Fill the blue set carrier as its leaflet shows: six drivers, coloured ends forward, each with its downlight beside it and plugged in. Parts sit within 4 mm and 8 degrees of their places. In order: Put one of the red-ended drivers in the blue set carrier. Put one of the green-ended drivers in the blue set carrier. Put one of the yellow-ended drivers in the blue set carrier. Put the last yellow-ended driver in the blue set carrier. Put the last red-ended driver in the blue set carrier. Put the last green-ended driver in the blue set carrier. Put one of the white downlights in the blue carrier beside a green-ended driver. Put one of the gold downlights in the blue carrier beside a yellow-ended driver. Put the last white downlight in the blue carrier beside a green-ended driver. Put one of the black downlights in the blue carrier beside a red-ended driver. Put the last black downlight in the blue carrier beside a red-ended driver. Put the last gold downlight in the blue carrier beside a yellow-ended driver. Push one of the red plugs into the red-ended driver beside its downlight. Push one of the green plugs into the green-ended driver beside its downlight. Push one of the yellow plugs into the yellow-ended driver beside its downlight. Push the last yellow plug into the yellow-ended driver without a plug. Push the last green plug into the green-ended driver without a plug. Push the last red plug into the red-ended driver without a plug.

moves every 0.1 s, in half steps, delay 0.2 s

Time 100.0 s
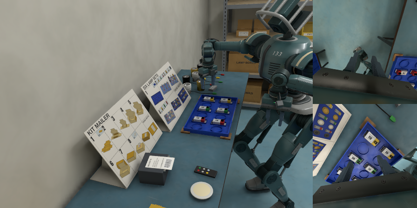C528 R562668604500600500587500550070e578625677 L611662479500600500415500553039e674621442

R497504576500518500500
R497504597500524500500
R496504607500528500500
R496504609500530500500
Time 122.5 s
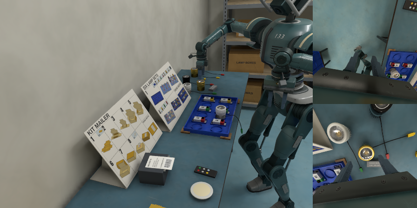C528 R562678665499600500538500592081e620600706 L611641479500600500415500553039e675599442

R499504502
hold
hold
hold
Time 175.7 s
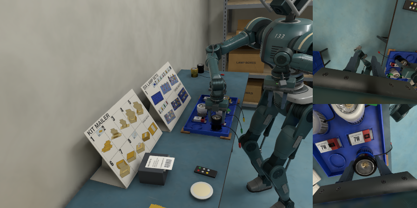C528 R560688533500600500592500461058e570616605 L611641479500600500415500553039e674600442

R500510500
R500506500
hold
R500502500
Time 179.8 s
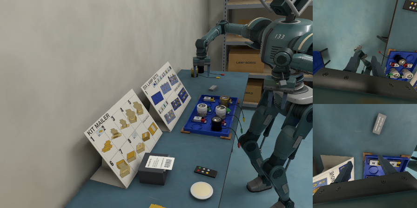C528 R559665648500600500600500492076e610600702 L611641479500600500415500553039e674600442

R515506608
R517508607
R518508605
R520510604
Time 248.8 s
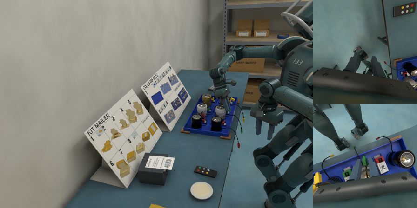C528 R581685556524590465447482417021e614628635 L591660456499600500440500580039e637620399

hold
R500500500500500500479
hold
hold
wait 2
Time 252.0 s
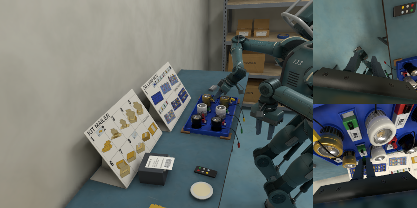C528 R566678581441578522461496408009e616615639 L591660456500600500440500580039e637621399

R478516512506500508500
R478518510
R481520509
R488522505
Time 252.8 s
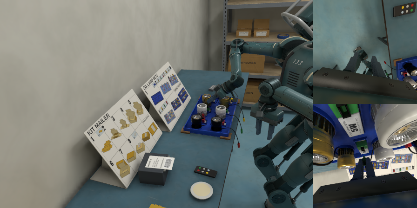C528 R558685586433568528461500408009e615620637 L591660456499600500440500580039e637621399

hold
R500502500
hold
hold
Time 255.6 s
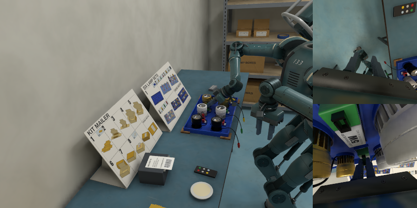C528 R557691586432568528461500408009e614623636 L591660456499600500440500580039e637621399

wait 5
R500518500
R500514500
R500508500
R502502501
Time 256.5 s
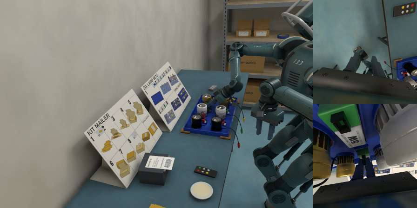C528 R557691586432568528461500408009e614623636 L591660456499600500440500580039e637621399

R502498501
R500496500
hold
R500496500
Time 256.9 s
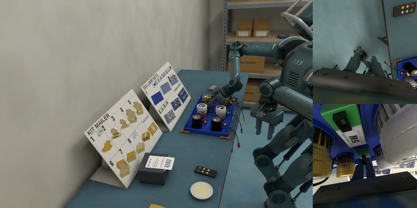C528 R557691586433569528461500408009e614623637 L591660456500600500440500580039e637621399

hold
hold
hold
R499504502
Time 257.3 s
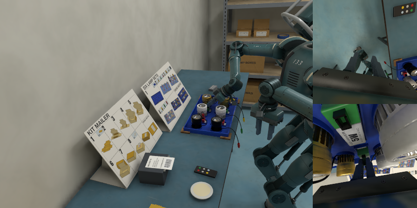C528 R557690586433569528461500408009e614623637 L591660456499600500440500580039e637621399

R500506500
R500506500
hold
hold
R500500500500500500515
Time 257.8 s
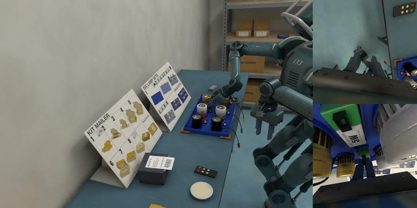C528 R557691586433569528461500408009e614623637 L591660456499600500440500580039e637621399

R500500500500500500508
hold
hold
hold
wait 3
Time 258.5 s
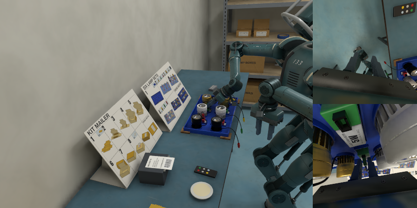C528 R557691586433569528461500408017e614623637 L591660456500600500440500580039e637621399

R504494499e499492498
R509486496500500500504
R514472494
R521464493499500498500
R523460492497500489500
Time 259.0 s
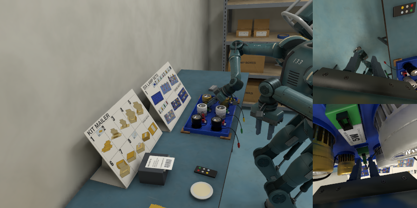C528 R559688585433569528461500408021e614621637 L591660456499600500440500580039e638620399

R525464493493500481500
R526466495489500474500
R528468496486498469504e520464518
R528472496487498467500
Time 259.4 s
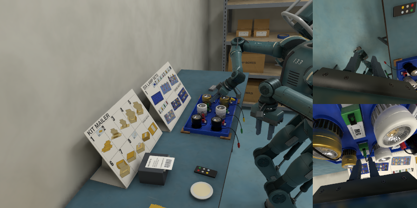C528 R564680584442578524461500408021e617616640 L591660456500600500440500580039e638620399

R527476500487500467500
R529486502487500467497
R527494506487500467500
R527500506487498467500
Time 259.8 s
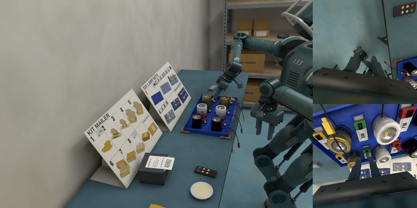C528 R570675584462591515462500407023e621611643 L591660456499600500440500580039e637620399

R527502508485498466500
R527502506485500465500
R529502508487500465500
R527500506487498467500
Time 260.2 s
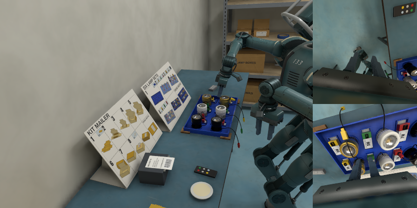C528 R576676585486599505463499407022e624612646 L591660456499600500440500580039e637620399

R529500506487498467500
R529498508487500467500
R527498508487500467500
R527498506487500467500e500504500
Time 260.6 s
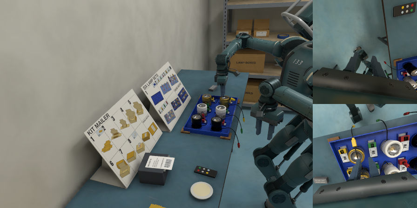C528 R582675587510599495464499407022e625613647 L591660456499600500440500580039e637620399

R528500504487500467500
R530508504487498467500
R529518502487498471500
R525522501490500478500
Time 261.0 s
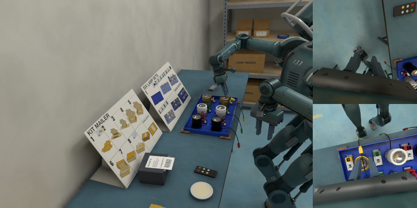C528 R587675588531594486463498407022e625615647 L591660456500600500440500580039e637621399

R516516501494500484500
R508510500
R502504499
R501502498500500500500
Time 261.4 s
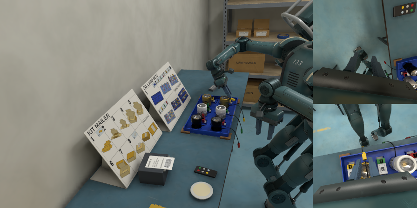C528 R592679588545587481464498407022e624619647 L591660456499600500440500580039e637621399

R500500500
hold
hold
R502504501
R504508499
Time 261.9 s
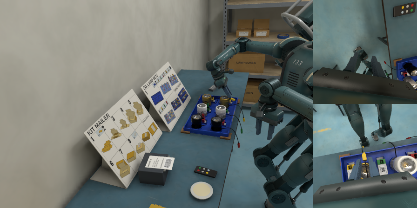C528 R592679588545587481464498407022e624619647 L591660456500600500440500580039e637621399

R507514498
R509518496
R511522497
R511522497
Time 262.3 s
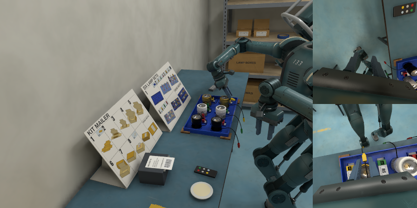C528 R594682587545587481464498407022e624620647 L591660456500600500440500580039e637621399

R509516498
R504510499
R502504499
hold
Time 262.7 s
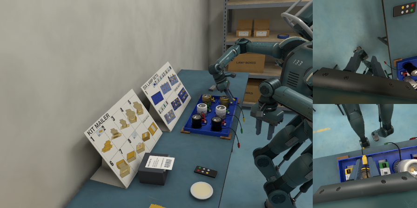C528 R595686587545587481464498407022e625622647 L591660456500600500440500580039e637621399

hold
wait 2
R500500500500500500478
hold
hold
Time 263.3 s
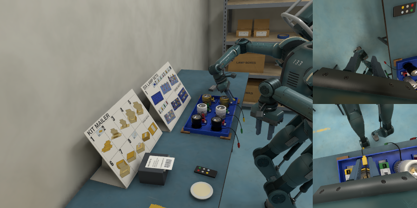C528 R596686587545587481464498407018e625622647 L591660456499600500440500580039e637621399

hold
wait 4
R500496500
R498490499
R496484501499498502500
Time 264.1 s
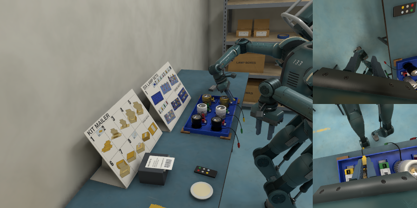C528 R596686587545587481464498407012e625622647 L591660456500600500440500580039e637621399

R494480505496494505500
R493480509494488513500
R490480512493480519500
R489482516491476523500
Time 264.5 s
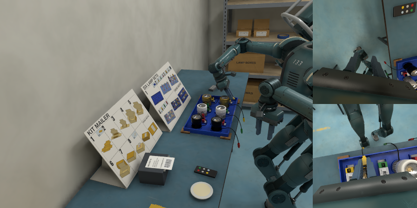C528 R595683587544588481466496406012e625621648 L591660456500600500440500580039e637621399

R489486518489476524500
R488490519488476526500
R488494519488474526500
R490496520491474524500
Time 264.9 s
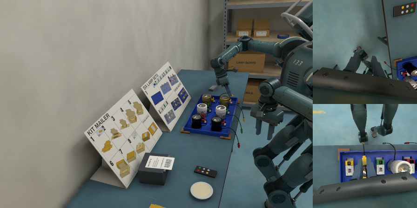C528 R592679591531593480485485402012e632619652 L591660456500600500440500580039e637621399

R490496520491476524500
R490496522489474524500
R488496521488474526500
R488498521490474526500
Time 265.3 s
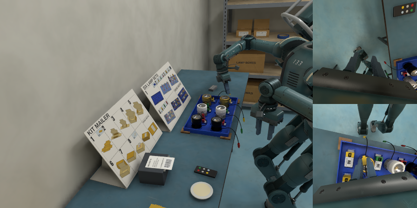C528 R590678595518596478507477403012e639619656 L591660456500600500440500580039e637621399

R488496519491476524500e537496517
R490496520489476524500
R490496520488474526500
R489498518488474526500
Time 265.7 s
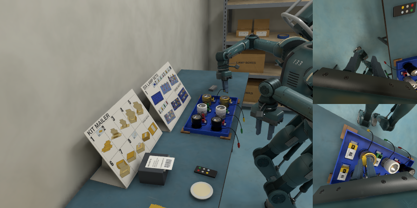C528 R588677599505596473529473408012e646619660 L591660456499600500440500580039e637620399

R487498517489476524500
R485500516491476524500
R485504516491474524500
R483506516488474526500
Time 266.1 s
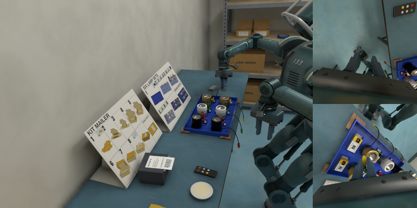C528 R585676603493593465551473418012e654620662 L591660456500600500440500580039e637620399

R483504516488476526500
R483502516489476524500
R485502515491474524500
R485504516491474524500
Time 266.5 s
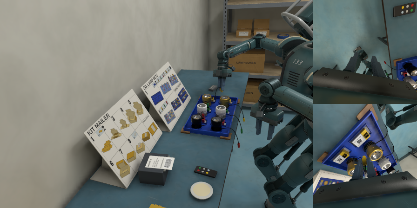C528 R582677606483588456569478431012e659622663 L591660456499600500440500580039e637620399

R485504516488476526500
R485502516488476526500
R485502516491476524500
R485504515492478521500
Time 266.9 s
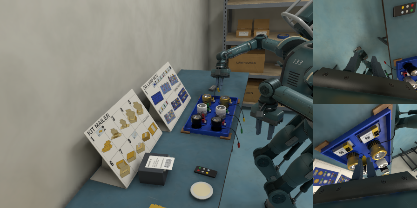C528 R579678610477581445584488447012e662623664 L591660456499600500440500580039e637620399

R484508512493482517500
R480512511495488511500
R480518511
R481520509
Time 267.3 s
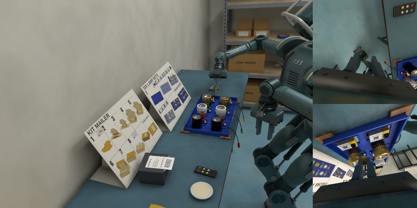C528 R576679613475574438591497459012e662624664 L591660456499600500440500580039e637620399

R483520508
R488522505
R493520502
R498516499
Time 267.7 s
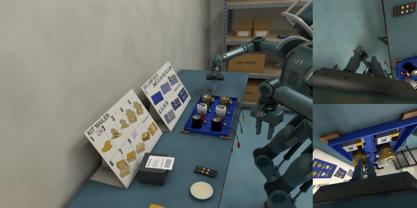C528 R572683615475573436592498462012e658626663 L591660456499600500440500580039e637620399

R500510500
hold
R500502500
hold
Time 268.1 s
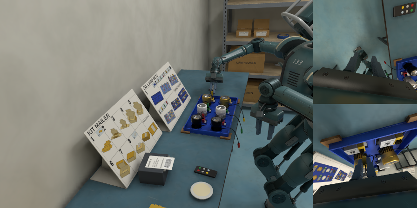C528 R571686615475573437592498461012e656628662 L591660456499600500440500580039e637620399

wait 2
R500502500
R500504500
R498508499
R498510501499498502500
